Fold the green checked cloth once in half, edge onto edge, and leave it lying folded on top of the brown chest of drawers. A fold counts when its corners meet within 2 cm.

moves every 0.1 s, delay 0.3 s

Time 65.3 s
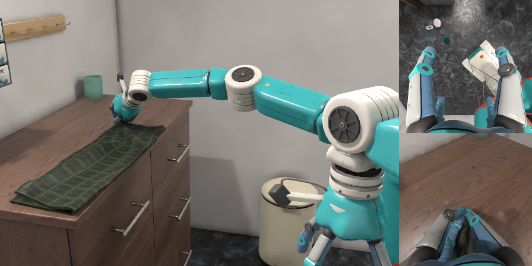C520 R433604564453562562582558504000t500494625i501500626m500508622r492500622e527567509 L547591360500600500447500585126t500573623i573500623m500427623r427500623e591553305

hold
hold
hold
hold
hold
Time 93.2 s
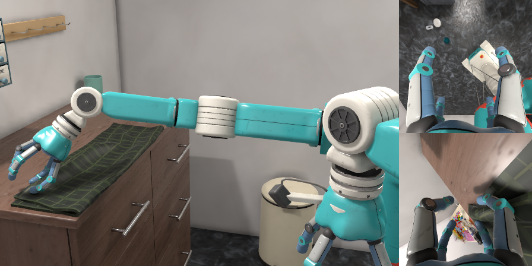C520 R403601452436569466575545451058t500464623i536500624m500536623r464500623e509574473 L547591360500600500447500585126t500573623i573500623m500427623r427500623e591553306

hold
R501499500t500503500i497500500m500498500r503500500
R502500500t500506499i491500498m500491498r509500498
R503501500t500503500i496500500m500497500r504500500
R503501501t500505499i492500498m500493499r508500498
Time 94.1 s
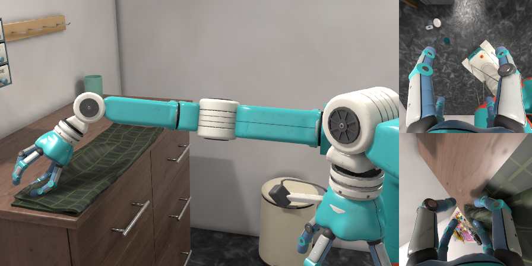C520 R404603452436569466575545451046t500470622i528500622m500529622r472500622e509577476 L547591360500600500447500585126t500573623i573500623m500427623r427500623e591553305

R502499502t500502501
R502500501t500504499i495500499m500495499r505500499
R502500501t500514494i480500491m500481491r520500491
R503500501t500505500i495500500m500495500r505500500
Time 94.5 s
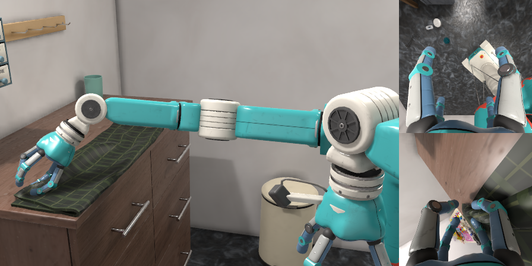C520 R405604452436569466575545451035t500475623i524500623m500524623r476500623e510577478 L547591360500600500447500585126t500573623i573500623m500427623r427500623e591553306

R503500501i498500502r501500502
R502500501t500499503i502500504m500502504r497500504
R502499501t500502501i499500501m500498501r501500501
R502500501t500504500i495500500m500496500r504500500
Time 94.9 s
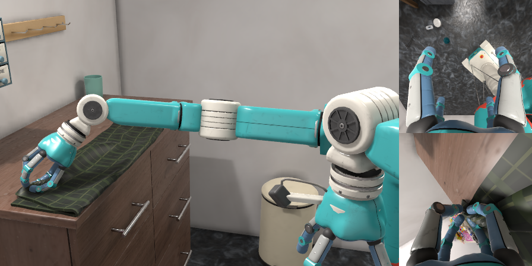C520 R406605453437569466575545451017t500484621i514500621m500514621r487500620e510578480 L547591360500600500447500585126t500573623i573500623m500427623r427500623e591553306

R502500501t500505500m500495500r505500500
R502500501t500504500
R502500501t500504498i492500496m500492497r507500497
Rt500512493i480500488m500480488r518500489e502498503
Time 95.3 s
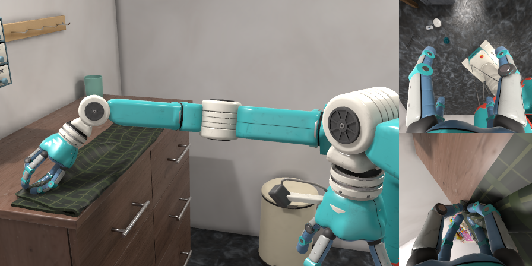C520 R406605453436569466575545451016t500485623i514500623m500514623r486500623e511578482 L547591360500600500447500585126t500573623i573500623m500427623r427500623e591553305

Rt500502500i495500498m500495498r503500499
Rt500506497i486500493m500486493r509500495
Rt500514491i474500482m500474482r519500486
Rt500523481i463500466m500463466r530500471
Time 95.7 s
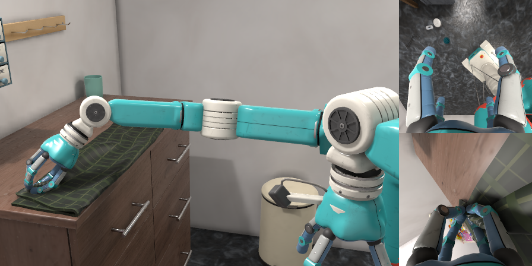C520 R406606453436569466575545451007t500491621i511500623m500511623r495500620e511578483 L547591360500600500447500585126t500573623i573500623m500427623r427500623e591554305

Rt500522483i463500467m500464467r529500473
Rt500522483i463500467m500464467r529500473
Rt500522482i463500466m500464466r529500472
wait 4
R502489500
R503479499
R504473499499499501500
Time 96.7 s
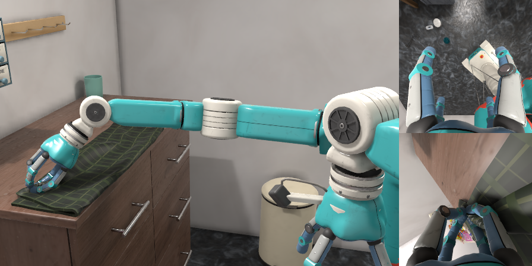C520 R406606453436569466575545451003t500493620i511500622m500510622r497500619e511578483 L547591360500600500447500585126t500573623i573500623m500427623r427500623e591554306

R505473498
R507473499500498502500
R508471499500496503500
R509470499499495503500
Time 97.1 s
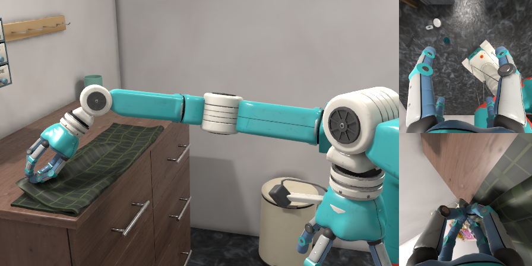C520 R408598453436569465575545451003t500493620i511500622m500510622r497500619e512575484 L547591360500600500447500585126t500573623i573500623m500427623r427500623e591554306

R509472499499495503500
R507482500500497502500
Rr529500471
hold
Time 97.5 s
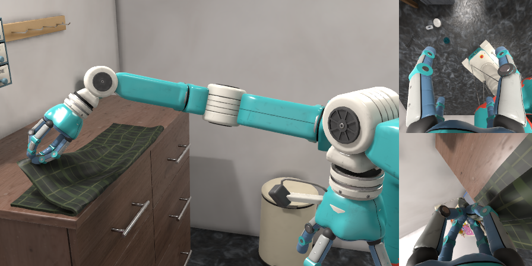C520 R411586452436566461576547455003t500493620i511500622m500509622r497500619e513571487 L547591360500600500447500585126t500573623i573500623m500427623r427500623e591554306

hold
hold
hold
R503508497499497500500
R506518495499494500500
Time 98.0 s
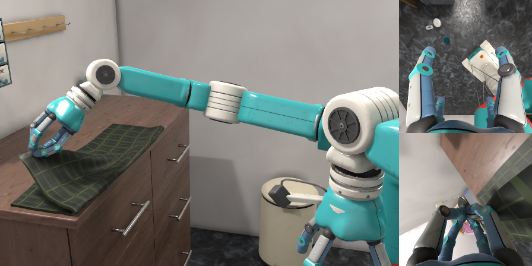C520 R412584452436566460576548457003t500493620i511500622m500509622r497500619e514570489 L547591360500600500447500585126t500573623i573500623m500427623r427500623e591554306

R504522495499494500500
R502520495499494499500
R500520495498493499500
R499520496498494499500
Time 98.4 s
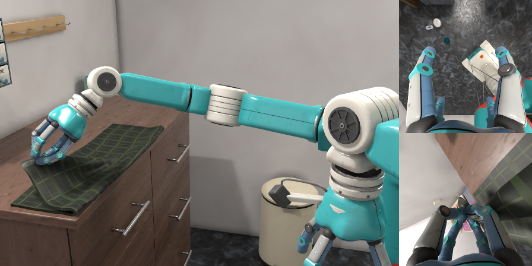C520 R413589450438565456578548461003t500493620i511500622m500509622r497500619e514572490 L547591360500600500447500585126t500573623i573500623m500427623r427500623e591554305

R497518497499496499500
R497516497e497505492
R498515497500499500500e498504496
R499513499
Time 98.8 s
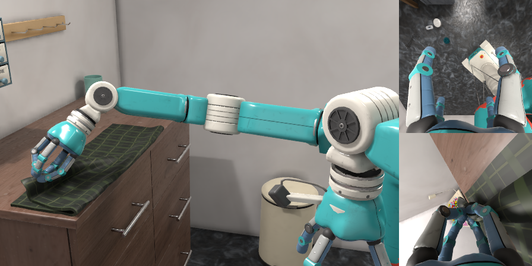C520 R413598448443565450582546467003t500493620i511500622m500509622r497500619e513577488 L547591360500600500447500585126t500573623i573500623m500427623r427500623e591554305

R500508499
hold
hold
hold
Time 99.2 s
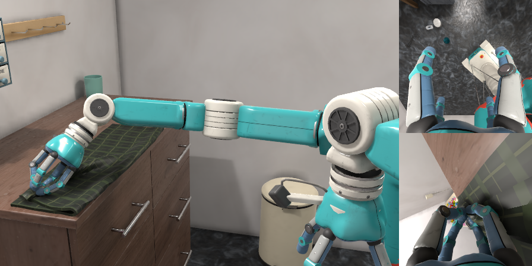C520 R412604447444565449583546468003t500493620i511500622m500509622r497500619e512579486 L547591360500600500447500585126t500573623i573500623m500427623r427500623e591554305

R497499502500502500500
R494497503500503500500
R492497502500503501500
R492498502500503501500
R493500503500504501500
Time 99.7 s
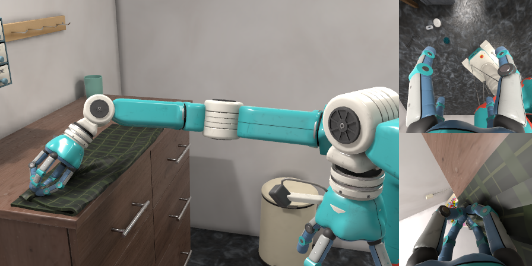C520 R411604447443565450582546467003t500493620i511500622m500509622r497500619e512580485 L547591360500600500447500585126t500573623i573500623m500427623r427500623e591554306

R493501502500503501500t500521483i464500467m500465468r528500473
R496499502500502501500t500520485i465500471m500467471r527500476
R499497501t500519486i466500472m500468472r525500477
R500496501t500514491i473500481m500474481r519500486
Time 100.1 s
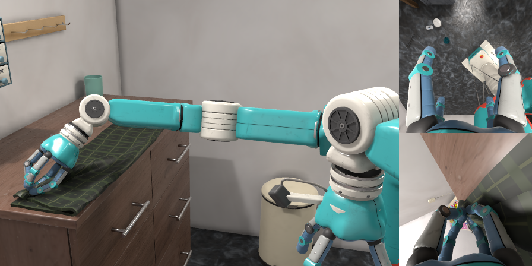C520 R408604448440565452580547463003t500493620i511500622m500509622r497500619e511579481 L547591360500600500447500585126t500573623i573500623m500427623r427500623e591554306

R500496500t500501499i490500494m500491494r502500498
R500496500t500493502i503500500m500504500r490500503
R501496500t500491503i505500501m500506501r487500504
R501495500t500488503i508500500m500509500r483500504
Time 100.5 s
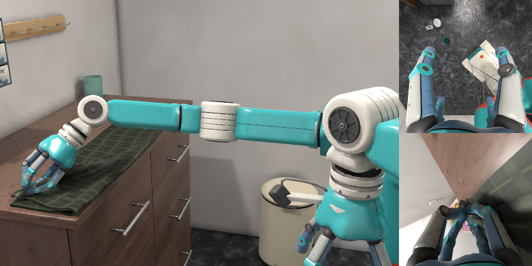C520 R406604449439564453579547461003t500493620i511500622m500510622r496500619e510579480 L547591360500600500447500585126t500573623i573500623m500427623r427500623e591554306

Rt500493501m500508500r490500502
R501496500t500494500i507500500m500508500r493500501
R501496500i504500500m500504500
R501495501t500495500i505500500m500505500r495500500
